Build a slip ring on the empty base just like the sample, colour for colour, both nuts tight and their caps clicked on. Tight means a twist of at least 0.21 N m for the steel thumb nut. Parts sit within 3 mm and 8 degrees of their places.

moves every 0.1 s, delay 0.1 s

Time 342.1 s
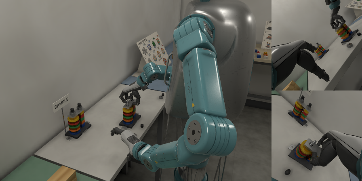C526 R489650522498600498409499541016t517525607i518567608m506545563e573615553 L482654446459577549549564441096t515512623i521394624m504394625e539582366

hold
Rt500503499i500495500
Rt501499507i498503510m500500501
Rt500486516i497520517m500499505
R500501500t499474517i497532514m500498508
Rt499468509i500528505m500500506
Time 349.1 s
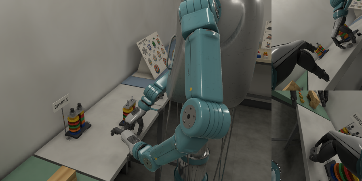C526 R494670487501600501407501463020t515523624i515572625m506543575e563597546 L482654446459577549549564441096t515512623i521394624m504394625e538576374

Rt500503500i500496500
Rt500503500i500496500
Rt500504500i500496500
Rt500499500i500496500
Rt500502500i500498500m500500499
Rt500506499i500495499m500500497
Rt501509498i501494498
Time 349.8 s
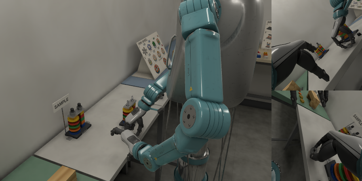C526 R494670487501600500407501463014t515526624i516566626m506543574e563597546 L482654446459577549549564441096t515512623i521394624m504394625e538576374

Rt501510498i501492498m500500497
Rm500500497
Rt500508498m500500497
Rm500500497
Rm500500497
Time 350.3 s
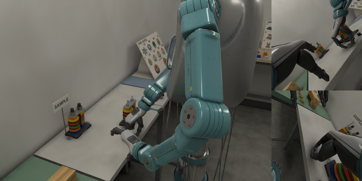C526 R494670487501600501407501463012t515528624i516566625m506543569e563597546 L482654446459577549549564441096t515512623i521394624m504394625e538576374

hold
Rm500500497
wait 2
R501500499m500501498
hold
R500499500
